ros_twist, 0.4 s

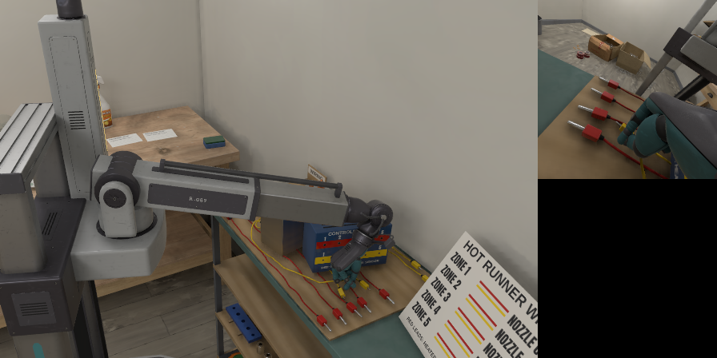R 651 -124 885, 7 -18 -98, -98 -20 -4, 0, tips 12 51 115, 21 31 110, 7 36 74, -8 29 68, -17 31 60. Base. Camera 255 -1260 1884, 13 87 -48, 99 -14 1

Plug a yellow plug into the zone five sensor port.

twist: {linear: {x: -0.011, y: -0.008, z: 0.059}, angular: {x: 0.17, y: 0.02, z: 0.16}}
gripper: {position: 0.010}
thumb: {thumb_x: 0.006, thumb_y: -0.039, thumb_z: 0.009}
index: {index_x: -0.007, index_y: 0.035, index_z: 0.006}
middle: {middle_x: 0.000, middle_y: 0.004, middle_z: 0.009}
ring: {ring_x: 0.000, ring_y: 0.002, ring_z: 0.007}
little: {little_x: -0.003, little_y: 0.005, little_z: 0.004}
cmd_vel: {linear: {x: 0.000, y: 0.000}, angular: {z: 0.000}}
